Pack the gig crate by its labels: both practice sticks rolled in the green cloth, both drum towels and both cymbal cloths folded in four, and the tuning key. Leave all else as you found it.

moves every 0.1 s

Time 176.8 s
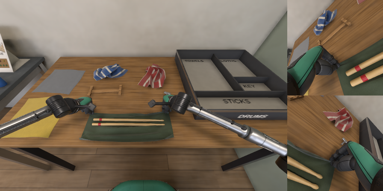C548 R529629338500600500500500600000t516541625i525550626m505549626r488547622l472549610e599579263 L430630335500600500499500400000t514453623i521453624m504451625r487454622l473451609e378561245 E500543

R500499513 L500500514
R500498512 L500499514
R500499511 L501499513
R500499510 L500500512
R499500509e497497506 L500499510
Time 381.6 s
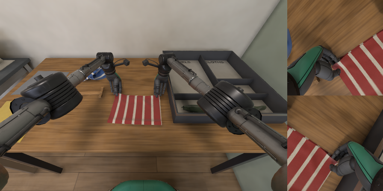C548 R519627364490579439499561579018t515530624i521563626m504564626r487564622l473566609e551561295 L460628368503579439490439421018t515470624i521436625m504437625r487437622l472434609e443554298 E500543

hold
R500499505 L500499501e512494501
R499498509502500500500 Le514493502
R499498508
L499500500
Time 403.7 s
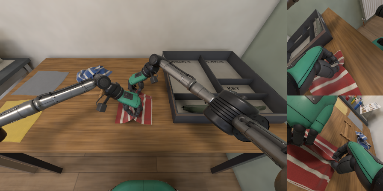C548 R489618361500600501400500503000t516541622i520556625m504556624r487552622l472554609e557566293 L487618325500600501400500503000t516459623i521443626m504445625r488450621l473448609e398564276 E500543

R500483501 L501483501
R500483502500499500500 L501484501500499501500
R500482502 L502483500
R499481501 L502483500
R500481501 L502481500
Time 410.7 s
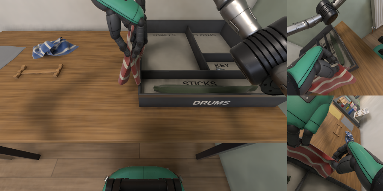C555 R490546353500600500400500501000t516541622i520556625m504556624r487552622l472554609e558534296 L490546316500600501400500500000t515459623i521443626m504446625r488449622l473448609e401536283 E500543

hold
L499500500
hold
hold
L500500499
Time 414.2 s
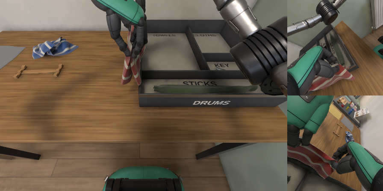C555 R490546353500600500400500500000t516541622i520556625m504556624r487552622l472554609e559534296 L490546316500600501400500500000t515459623i521443626m504446625r488449622l473448609e401536283 E500543

hold
hold
hold
hold
hold
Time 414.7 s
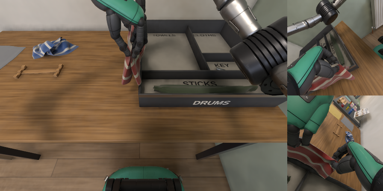C555 R490546353500600500400500500000t516541622i520556625m504556624r487552622l472554609e559534296 L490546316500600501400500500000t515459623i521443626m504446625r488449622l473448609e401536283 E500543

hold
hold
hold
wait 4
R497500510503502500500 L497500510502500500500
R494501519507505500500 L493501521504500500500
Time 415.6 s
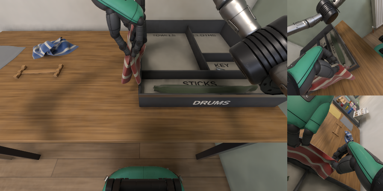C555 R490546356500600502400500502000t516541622i520556625m504556624r487552622l472554609e558534296 L490546319500600502400500500000t515459623i521443626m504446625r488449622l473448609e401536284 E500543

R491501525509506500500 L491502527504500500500
R491502525509506499500 L491503527504500500500
R492502524508506499500 L492503525505500500500
R493504522508506499500 L492503524505500500500
R494505521508505499500 L493503522505500500500
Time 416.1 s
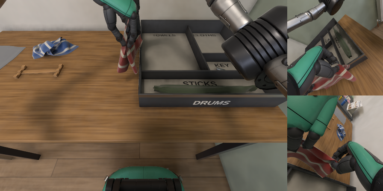C555 R486548368503599516401501513000t516541622i520556625m504556624r487552622l472554609e552531296 L486548332500600509400500501000t515459623i521443626m504446625r488450622l473448609e403536285 E500543

R494505521508505499500 L494504521504500500500
R494505520507505499500 L495505520504500500500
R495505518507505499500 L496505518504500500500
R497505516507504499500 L497505517504500500500
R497505515506504499500 L498506516504500500500
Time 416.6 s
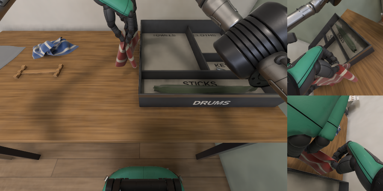C555 R484550378506596527402501520000t516541622i520556625m504556624r487552622l472554609e548529296 L483550341500599516400500501000t515459623i521443626m504446625r488449622l473448609e405537286 E500543

R498506515506504499500e494495499 L499507515503499500500e502499501
R498506515505504499500e495493499 L499508514503499500500e501499501
R500508515505504499500e496494499 L500509514503500500500
R500511515505503499500e495497500 L501512513503500500500
R500512515505503499500e495498499 L501512513503500500500
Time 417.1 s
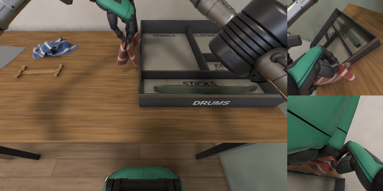C554 R483554385510594533403501526000t516541622i520556625m504556624r487552622l472554609e544527296 L483554348500598520400500500000t515460623i521444626m504446625r488449622l473448609e406538286 E500543

R500514514505503499500e495500499 L501514512503500500500
R500512512504503500500e494500499 L500512511503500500500
R500511509504503500500e494501500 L500512509503500500500
R500510506503502499500e495502500 L500510506
R500509504e497503500 L501509504
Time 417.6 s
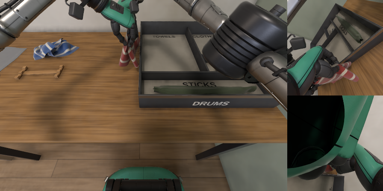C554 R483562391513591539405500531000t516541622i520556625m504556625r487552622l472554609e542528296 L483561355500597524400500500000t515460623i521444626m504445625r488449622l473448609e407540287 E500543

R502508503501500500500e501505502 L502508502
R504505502e507505502 L504505501
R508504501501500501500e512505503 L508504500500500501500
R511503500e516506503 L512503498500499502500
R515504499501499502500 L515503498501499502500
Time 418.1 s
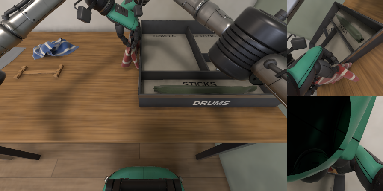C554 R486563391512591540405499531000t516541622i520556625m504557625r487552622l472554609e545529296 L487564355498597524400498500000t515460623i521444626m504445625r488449622l473448609e409541288 E500543

R518505499 L517504499501500502500
R520503500500499503500m500495498 L518503500500500503500
R520503500500499503500 L519503500500499503500
R520503499501499503500l501499500 L520503499500499503500
R519503499501499502500 L520503499500499502500
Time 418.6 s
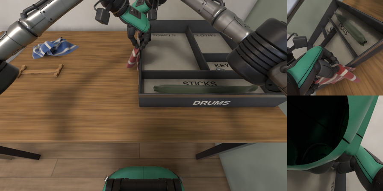C555 R496565391507591541404494529000t516541622i520556625m504556625r487552622l472554609e558534296 L496565355494597524400494499000t515460623i521444626m504445625r488449622l473448609e416540291 E500543

R518503500501499502500 L519503499500499503500
R516504500500499502500 L517504499m500506497
R515504500500499502500 L516504499501500502500
R514505499501499502500r500499500 L514505499501499502500
R513506500501498503500 L514506499500499503500
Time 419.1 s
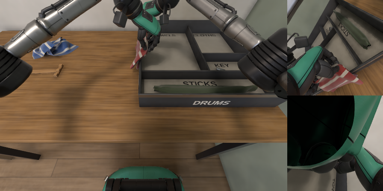C555 R503567391503590543404491527000t516541622i520556625m504556625r487552622l473553609e566538295 L503568355490596524401490498000t515460623i520444625m503446625r488449622l473448609e422539293 E500543

R514507500 L513507499500499503500
R513508500500499503500 L514508499500500503500
R512508500501499503500 L513509499500500503500
R512509500501499503500 L513509499500499503500
R512509500501499502500 L512509499501499503500r500502500
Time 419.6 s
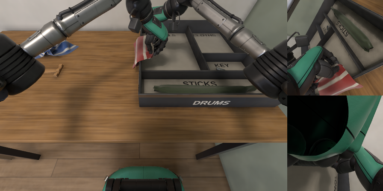C555 R509571391499590543404486525000t516541622i520556625m504556625r487551622l473553609e571542294 L509572355485596524401485497000t515460623i520444625m503446625r488449622l473448609e429539295 E500543

R511509499501499502500e510505497 L512509499501499503500
R511510499501499503500e510505496 L512510499500499503500
R511511500501498503500e509507496 L511511499500499503500r500502499
R511511500501498503500i500489496 L510511499
R507507500 L506508500500500502500
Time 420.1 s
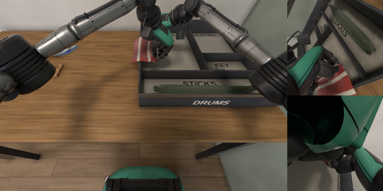C555 R515577391493589545404481522000t516541622i521556625m504556625r487551622l473553609e576545292 L514577355480595524402480495000t515460623i520444625m503446625r487450622l473448609e434540296 E500543

L503502500500500501500l500501500
hold
Rt501515494
hold
hold
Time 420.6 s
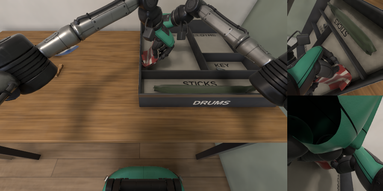C555 R515577391493589545404481522000t517541622i521556625m504556625r487551622l473553609e577546291 L515577355479595524402479496000t515460623i520444625m503446625r487450622l473449609e436540296 E500543

L500500499
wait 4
R500500500
hold
R504504500500500501500 L504502500
R508508501501499502500 L508506500500499501500
